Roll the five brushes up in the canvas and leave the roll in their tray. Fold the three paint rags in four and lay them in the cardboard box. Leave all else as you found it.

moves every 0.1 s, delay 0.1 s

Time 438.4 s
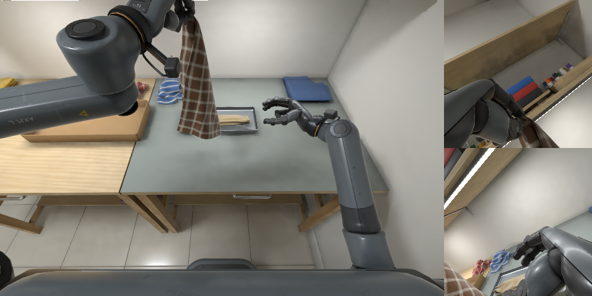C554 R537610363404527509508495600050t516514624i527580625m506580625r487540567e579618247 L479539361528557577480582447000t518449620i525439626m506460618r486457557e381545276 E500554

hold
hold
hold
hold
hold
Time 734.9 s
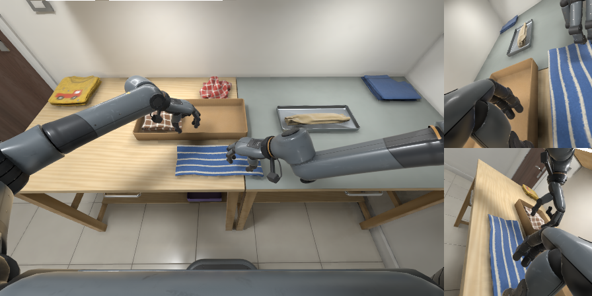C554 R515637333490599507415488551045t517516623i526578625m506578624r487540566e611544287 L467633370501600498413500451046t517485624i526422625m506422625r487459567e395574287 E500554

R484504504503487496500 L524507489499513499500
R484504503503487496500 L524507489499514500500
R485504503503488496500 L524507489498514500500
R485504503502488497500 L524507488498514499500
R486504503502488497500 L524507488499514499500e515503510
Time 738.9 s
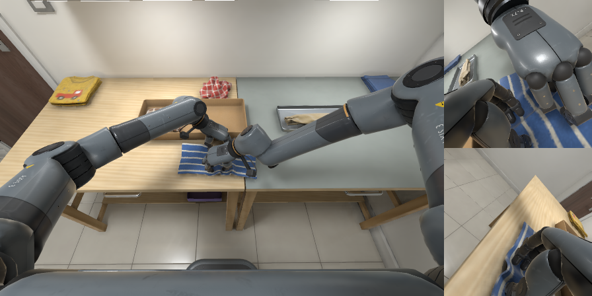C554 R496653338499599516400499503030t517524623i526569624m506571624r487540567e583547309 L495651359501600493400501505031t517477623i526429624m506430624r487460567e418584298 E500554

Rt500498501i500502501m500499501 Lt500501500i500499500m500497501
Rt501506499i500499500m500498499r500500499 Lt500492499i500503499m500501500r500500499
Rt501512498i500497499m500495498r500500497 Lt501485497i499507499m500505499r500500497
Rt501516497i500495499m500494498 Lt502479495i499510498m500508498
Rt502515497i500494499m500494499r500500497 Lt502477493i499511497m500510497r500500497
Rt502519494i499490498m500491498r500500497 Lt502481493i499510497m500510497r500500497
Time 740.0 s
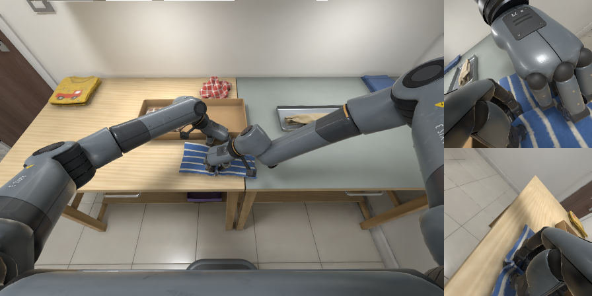C554 R496654338499599515400499503007t517540620i525564624m506563623r487540560e583547309 L495652359501600493400501505007t518460620i525437623m506437623r487460560e418584298 E500554

Rt504523490i499484495m500487494r500501498 Lt503478490i499514495m500513495
Rt504524489i499483494m500486494 Lt503476489i499515495m500514495r500499499
Rt504526487i499482493m500485493r500501499 Lt503475488i499516494m500515494r500499499
Rm500484493 Lt504474487i499517494r500499499
Rt504526487r500501499 Li499517494m500515493r500499499
Lt504474487i499518494
Ri498481494 Lm500516493
Rt504527486 Lt504473486
Ri498481493 Lt504472486i499518493m500516493
Rm500483492
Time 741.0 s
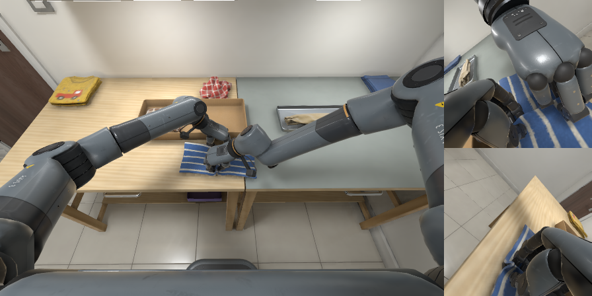C554 R496653338499599515400499503005t517540621i525562624m506562624r486543556e583547309 L495651359501600493400501505003t518459621i525439624m506440624r486457557e418584298 E500554

Rt505528486i498481492
Li498519493m500517492
Lt504471485
hold
Lm500517492
Ri498480493 Li498519492
R503505500 L498504501
R502502500 L498501501t504470484
R502498500t505529485m500483492 L499497500i498520492
R502495500 L499494500m500517491
R501493500m500483492 L500491500
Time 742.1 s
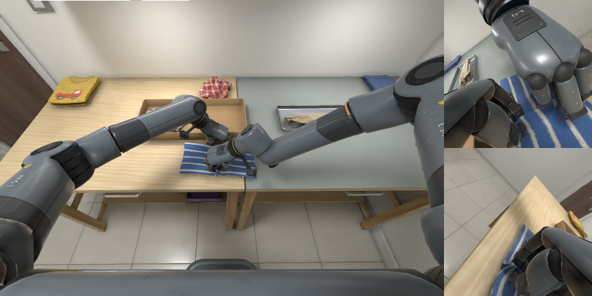C554 R496652338500599515400499503004t517540621i525562625m506561624r486543556e583546308 L495650358500600493400501505003t517459622i525440625m506441624r486457557e418583298 E500554

R500489499i498480492 L500488500m500517491
R500486499 L500486500
R500485500m500483491 L499485500
R500486500 L500485499e495491502
R500486500 L500486499
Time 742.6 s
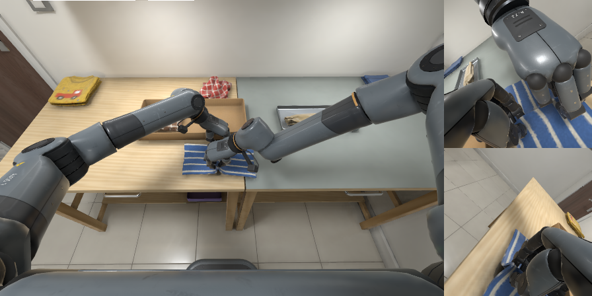C554 R496646338500599515400499503004t517540621i525561625m506561624r486543556e583539308 L495643358500600493400501505002t517459622i525440625m506441624r486457557e416581298 E500554

R500486500 L500486500
R499485500 L501486500
R499486500 L501486500
R500492500 L500491500
R500497499
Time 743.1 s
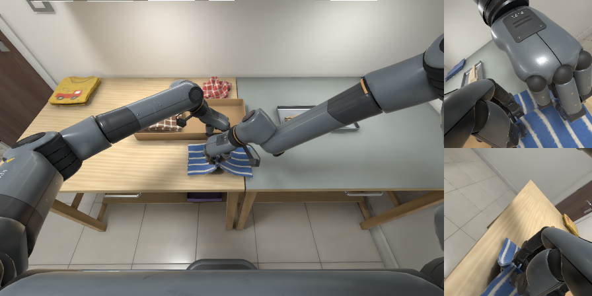C554 R496639338500599515400500503004t517540621i525561625m506561624r486543556e582532307 L495636358500600493400501505002t517459622i525440625m506441624r486457557e414578299 E500554

hold
hold
hold
R500490499500500499500 L500488500500500499500
R499479499500500498500 L500476500500500498500
R499472499500500497500 L499471500500500497500
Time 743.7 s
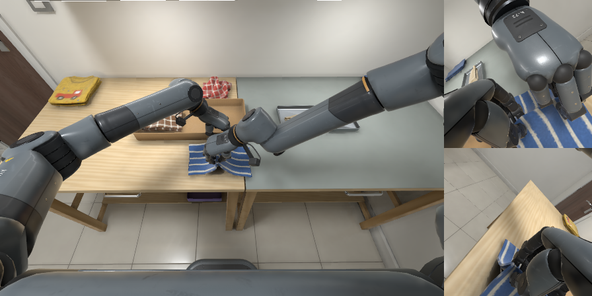C554 R496637337500599515400500503004t517540621i525561625m506561624r486543556e582529306 L495634358501600493400501505002t517459622i525440625m506441624r486457557e413577299 E500554

R499472498500500497500 L499473500500500497500
R500472499500500497500 L500473501
R501474500 L501473501500500498500
R503478501500500497500t505530485 L503478502500500497500
R505483503500500496500 L504483503500500496500
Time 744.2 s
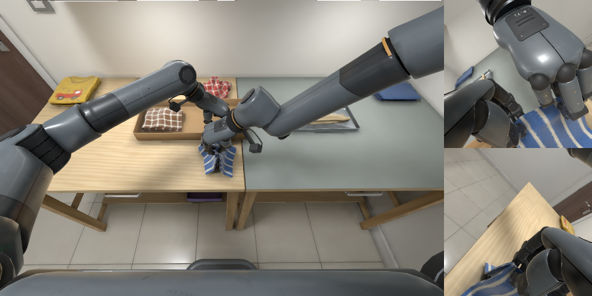C554 R496622337505599516400504503004t517540621i525561625m506561624r486543556e577512302 L495620358505600493400505505002t517459622i525440625m506441624r486457557e410573299 E500554

R506486504500500495500e488480492 L505486504500500496500e501495503
R507486505499500495500e489481491 L506485504500500495500
R508486505499500495500m500482491e488480490 L507485505500500495500
R507485504500500496500e487480490 L508485504500500496500m500517491
R507485504500500496500e488482490 L507486503500500496500
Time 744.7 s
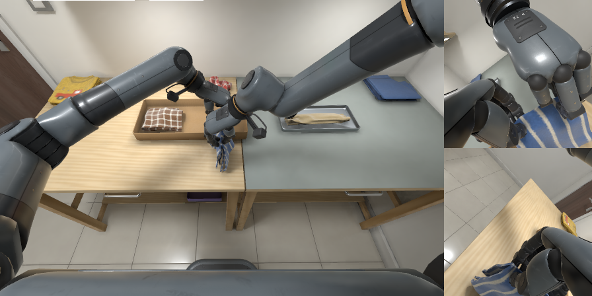C554 R500614340512598515401512503004t517540622i525561625m506561624r486543556e571501297 L498611360513599493401513505002t517459622i525440625m506441624r486457557e411571300 E500554

R507486504500500495500i498480492e492487491 L507486503500500495500
R513491505500499494500t505531484e501494495 L513491506500500494500
R519496507500500494500e507499498 L519496508500500494500
R523500508499500494500e508502499 L522499509500500494500
R524500508499500493500e507502499 L523500508500500494500
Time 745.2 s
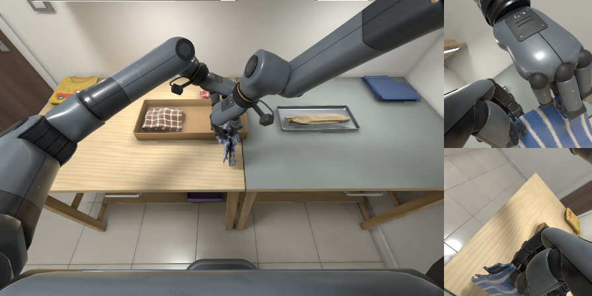C554 R507608342521597516402520503004t517540622i525561625m506560624r486543556e571496294 L505606363522597493403522505002t517459621i525440625m506441624r486457557e415571303 E500554

R523499508500500492500i498480492e506501499 L522499508500500493500m500518491
R521498507500500493500e505501499 L521499507501500493500
R521499507500500493500e505501499 L521499507501500493500
R522499508500500493500e505501499 L522499508500500493500
R522499507500500493500e504501499 L523500508500499493500t504470484
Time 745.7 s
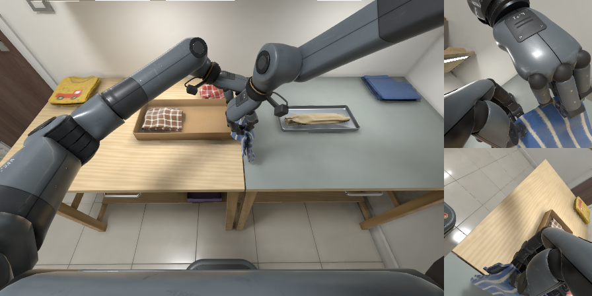C554 R519608347532593516405532503004t517539622i525561625m506560624r486543556e574497293 L517605367533594493406534505002t517458621i525440625m506440625r486457557e424573305 E500554

R521500506499500493500e503501499 L522500507501499493500
R518499505499500494500e505502499 L520499506501500495500
R516499505500500496500 L517499506500500496500
R516500504500500497500e509503499 L516501505500500497500
R516501504500500497500e511505500 L516501504500500497500
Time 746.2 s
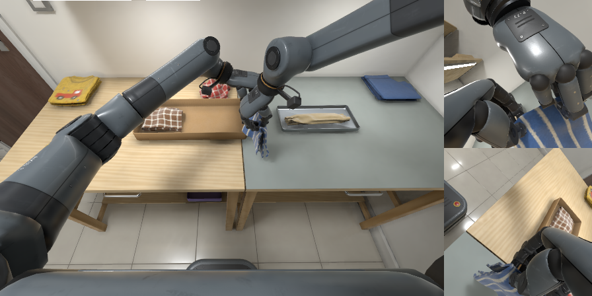C554 R530607350542590515409542502004t517539622i525560625m506560624r486543556e577498293 L528605371543590493410543505002t518458621i525439625m506440625r486457557e434575307 E500554

R516501504500500497500e511506499 L516500504501500497500
R515501503500500497500e511507499 L515501504501499497500i498521491
R515500504500500497500e512508499 L515501504500499497500
R515501504500500497500e511508500 L516500504500500497500
R516501504500500497500e511508500 L516500505500500497500
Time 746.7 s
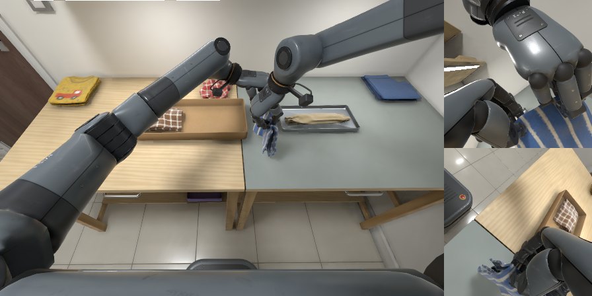C554 R539607352546587515411546503004t517539622i525560625m506560624r486543556e584502292 L537606373547588493412548505002t518458621i525439625m506440625r486457557e442574308 E500554

R515501504500500497500e510508500 L515501504500500497500
R509500503 L509501502
hold
R499499500500500499500 L499499500
hold
